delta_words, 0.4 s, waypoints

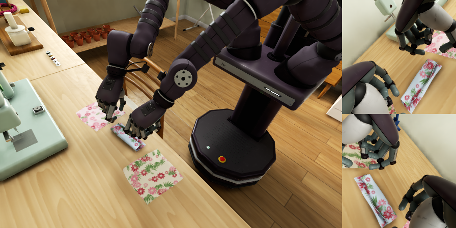R -154 520 480, 0 100 0, -27 0 -96, 17, tips 15 18 122, 15 65 123, 7 35 76, -9 33 67, -22 33 60. L -51 519 401, 0 100 -1, 90 1 44, 17, tips 14 -18 123, 15 -65 123, 7 -36 76, -9 -33 67, -22 -33 60. Camera 1335, 5 72 69, 100 -7 0

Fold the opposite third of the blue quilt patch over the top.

R up 34 away 39 tipaway 0 open 5t500497500i499505500m500500503r500499503l500499503 L right 44 up 34 tipaway 0 open 6t500503500i499495500m500500503r500501503l500501502
